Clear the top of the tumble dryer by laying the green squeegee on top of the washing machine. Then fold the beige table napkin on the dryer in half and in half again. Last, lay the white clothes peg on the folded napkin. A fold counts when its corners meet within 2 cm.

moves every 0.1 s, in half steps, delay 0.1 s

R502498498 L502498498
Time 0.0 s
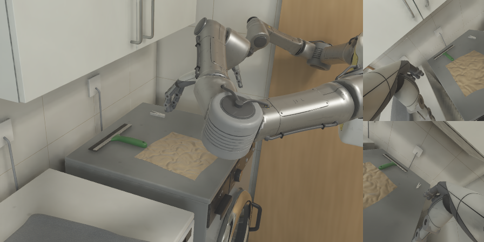C525 R550644654500600500409500541104t509490633i525612635m507613635r489613631e652617674 L510619526500600500591500459104t509510633i525388635m506387635r489387631e526584430

L502500500
L505502505504502497500
L508504513507502493500e498504500
L512508522510504488500e497504507
L513510532516506485500e498504502
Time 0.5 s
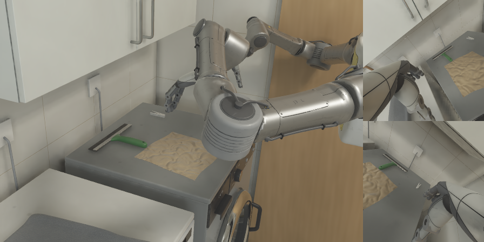C525 R550644654500600500409500541104t509490633i525612635m507613635r489613631e652618674 L511620528504600503591498458104t509510633i525388635m506387635r489387631e525584430

L517514544523506480500e499508506
L520512552529504475500e498510502
L523512557534504470500e499514506
L520504564539502468500e499516506
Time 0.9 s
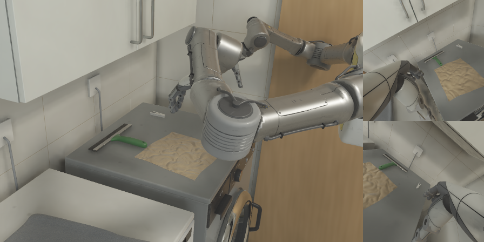C525 R550644654500600500409500541104t509490633i525612635m507613635r489613631e652617674 L515623538519596518588492454104t509510633i525388635m506387635r489387631e525585431

L517500568543498463500e498516502
L509492571548492458500e499518504
L495482574554486457500e499516504
L481474570558480455500e499520504
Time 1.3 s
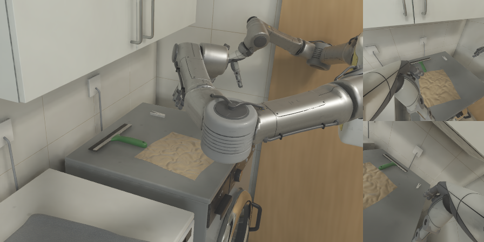C525 R550644654500600500409500541104t509490633i525612635m507613635r489613631e652617674 L518621554542578546586482452104t509510633i525388635m506387635r489387631e525588432

L459466563561472452500e499518504
L436458555564462445500e499524506
L416450545568450431500e498526510
L400446536571440408500e493526521
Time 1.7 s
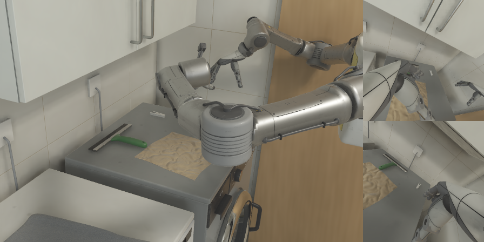C525 R550644654500600500409500541104t509490633i525612635m507613635r489613631e652617674 L506610570547525585586465462104t509510633i525388635m506387635r489387631e524592433

L397450528569436382500e490522526
L404466523564440363500
L422484522556450352500
L441508523551458344500
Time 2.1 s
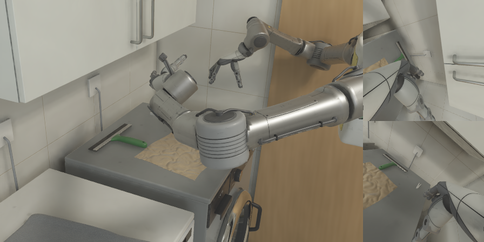C525 R550644654500600500409500541104t509490633i525612635m507613635r489613631e652617674 L487601575508466594552422467104t509510633i525388635m506387635r489387631e522595439

L456530527546462343500
L470552527541464346500
L482570525533464351500
L493582521527462360500
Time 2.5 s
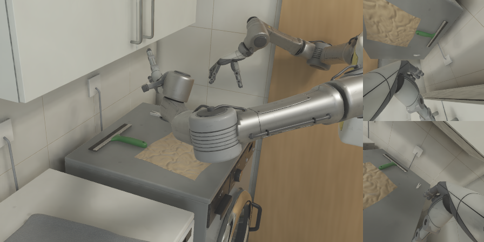C525 R550644654500600500409500541104t509490633i525612635m507613635r489613631e652617674 L475608580441468574469424443104t509510633i525388635m506387635r489387631e519596447

L501590518522460367500
L510596513516458380500
L517594507510460393500
L522590501504460406500
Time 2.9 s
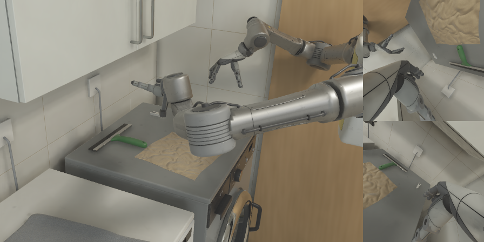C525 R550644654500600500409500541104t509490633i525612635m507613635r489613631e652617674 L474630583419527552442478422104t509510633i525388635m506387635r489387631e517598454

L526584496498462419500
L527578492493466432500
L527568490491470443500
L524558486491474453500
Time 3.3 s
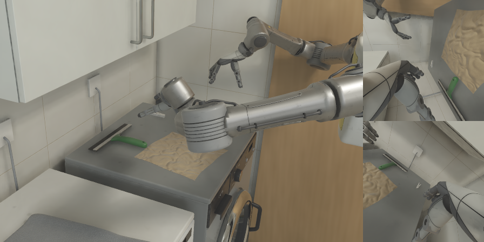C525 R550644654500600500409500541104t509490633i525612635m507613635r489613631e652617674 L480649582435569532460505409104t509510633i525388635m506387635r489387631e516598459

L522546488492478463500
L521534489494484473500
L515522492495488483500
L509510495496494490500
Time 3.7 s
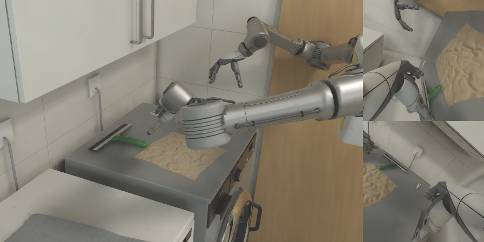C525 R550644654500600500409500541104t509490633i525612635m507613635r489613631e652617674 L485659580451585520475508403104t509510633i525388635m506387635r489387631e516599461

hold
hold
hold
hold
hold
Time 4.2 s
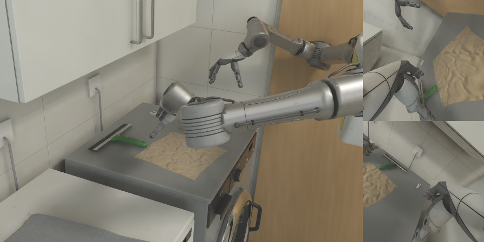C525 R550644654500600500409500541104t509490633i525612635m507613635r489613631e652617674 L485660579453586518477507403104t509510633i525388635m506387635r489387631e516598462

L501496496
hold
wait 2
L490508512t500498501i500502501m500502500r500502500
L476518526500498500500t501494501i500506501m500506500r500506500
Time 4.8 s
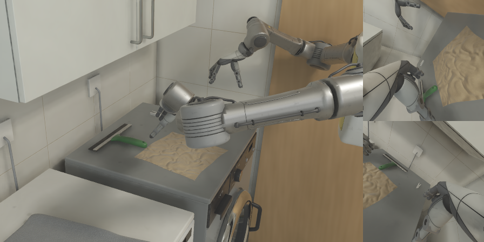C525 R550644654500600500409500541104t509490633i525612635m507613635r489613631e652617674 L485660579453586518477507403104t509510633i525388635m506387635r489387631e516598462

L461530547t501491500i500509500m500509500r500509500
L451538560500498500500t502490500i500508499m500510500r500510500
L444544569500498500500t502490500m500511500r500510500
L440546570502496502500t502490500i500505499m500511500r500511500
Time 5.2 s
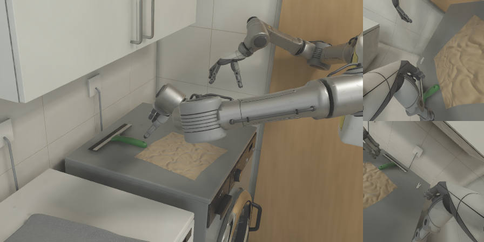C525 R550644654500600500409500541104t509490633i525612635m507613635r489613631e652617674 L475669592453587517478507403081t511497634i525400635m506400635r489399631e515601478

L442546568t502490500i500507500m500511500r500511500
L447542563500498502500t502490500i500510500m500511500r500511500
L459528549500498502500t501491500i500510500m500505500r500505500
L473516533t501496500i500505500m500505500r500505500e517484584
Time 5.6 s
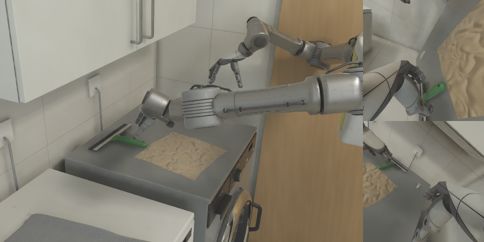C525 R550644654500600500409500541104t509490633i525612635m507613635r489613631e652617674 L464677604453587516480507402060t513486634i525409635m506412635r489412631e518601500

L486508514t500497500i500505500m500503500e514486550
Lt500497500i500503500m500502500r500503500e506496527
Lt501483498i500510499m500505499
Lt500499500i500502500m500501500
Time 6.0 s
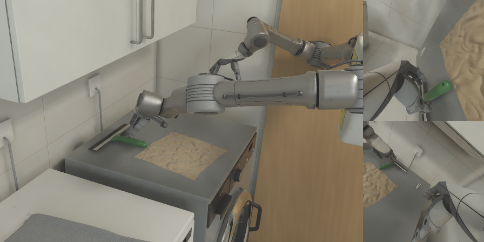C525 R550644654500600500409500541104t509490633i525612635m507613635r489613631e652617674 L461679607452586516480508402050t513481634i525415635m506416635r489415631e519599506

Lt499504500
hold
L506506497
L502520498500498500500
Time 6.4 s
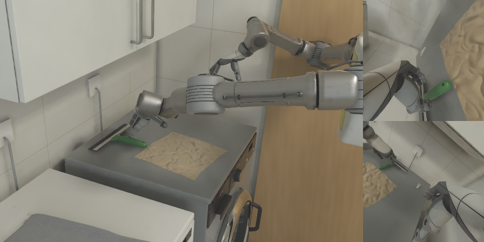C525 R550644654500600500409500541104t509490633i525612635m507613635r489613631e652617674 L461679607452586516480507402048t513481634i525417635m506417635r489416631e519600506

L500534498
L498540500e520524539
R502498498 L500536500e522528535
L502526500500498502500
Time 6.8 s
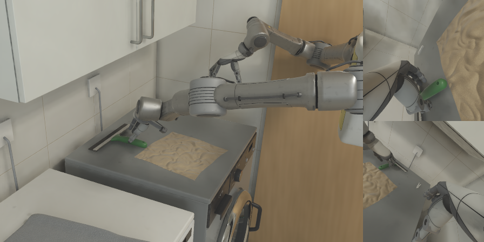C525 R550644654500600500409500541104t509490633i525612635m507613635r489613631e652617674 L460688608452586516481508402049t513482634i525417635m506417635r489416631e523604512

L504520497
L505516495
L507510495
hold
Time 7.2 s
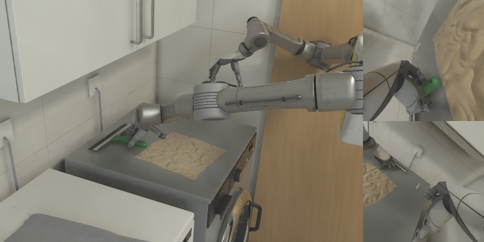C525 R551644654500600500409500541104t509490633i525612635m507613635r489613631e652617674 L459691608452586516482508402049t513482634i524417635m506417635r489416631e525608514

hold
hold
Lt500497500i501502500m500503500r500504500
Lt501495500i501504500m500505500r500505500
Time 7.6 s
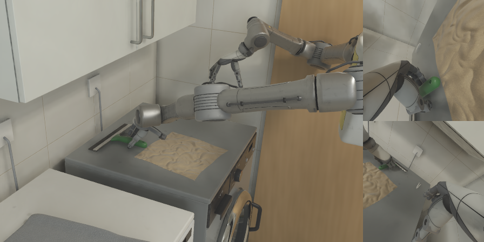C525 R551644654500600500409500541104t509490633i525612635m507613635r489613631e652617674 L459691608452586516482508402049t513482634i524417635m506417635r489417631e525608514

Lm500505500r500505500
Lm500505500r500505500
Lt501496500i501504500m500505500r500505500
Lm500505500r500505500
